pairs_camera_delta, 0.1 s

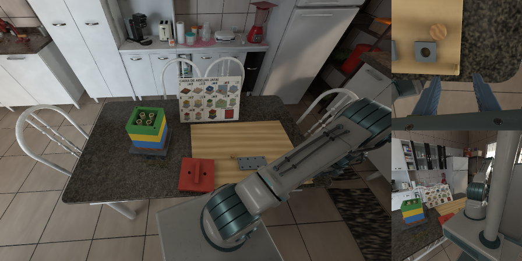R 624 224 800, 0 64 77, 98 -15 12, 44. Base. Camera 838, 0 -64 -77

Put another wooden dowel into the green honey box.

position x=+0 y=+4 z=+5 | base forward=+0 left=+0 turn_left=+0.0
